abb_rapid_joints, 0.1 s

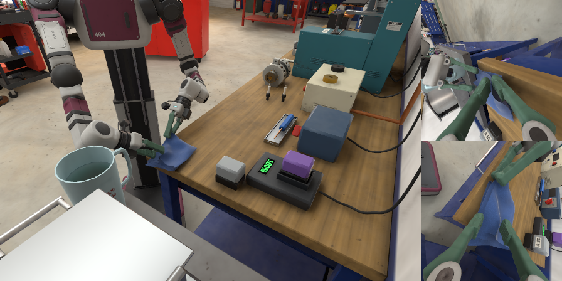R joints 51 -7 12 -126 75 -166, 441 105 914, -29 71 -64, 40 70 59, 34. L joints -21 16 107 -123 51 -142, 348 154 913, 61 -50 -62, -53 33 -78, 2. Torso joints 875. Camera 1132 157 1453, -79 16 -59, 20 98 0
T_ROB_R: MoveAbsJ [51.4,-6.8,12.4,-125.8,74.8,-166.3], vmax, fine, tool0;
T_ROB_R: g_MoveTo 33.7;
T_ROB_L: MoveAbsJ [-21.2,15.7,107.3,-122.7,50.8,-142.5], vmax, fine, tool0;
T_ROB_L: g_MoveTo 2.4;
Set_torso [875.1];

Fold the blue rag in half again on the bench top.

T_ROB_R: MoveAbsJ [51.8,-6.7,11.4,-125.6,74.3,-166.9], vmax, fine, tool0;
T_ROB_R: g_MoveTo 34.0;
T_ROB_L: MoveAbsJ [-20.0,16.1,106.3,-122.5,50.8,-142.2], vmax, fine, tool0;
T_ROB_L: g_MoveTo 0.0;
